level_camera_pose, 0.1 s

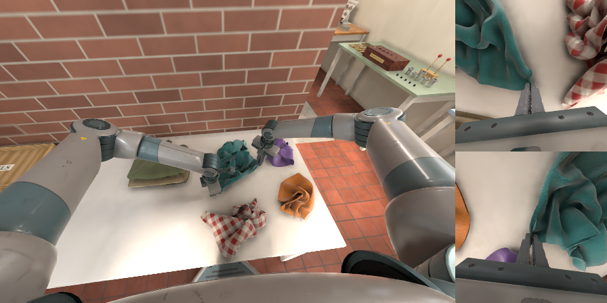R 177 747 529, -5 100 4, -76 -7 65, 7. L -71 746 350, -2 100 6, 32 6 -95, 3. Base. Head -7 51. Camera 1564, 0 78 63, 100 0 0
R544687382495600504424493565007 L482687337498600506532506405003 B500500500 E500500

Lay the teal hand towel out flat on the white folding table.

R545681382495600506436492576008 L481681338496600507546508412001
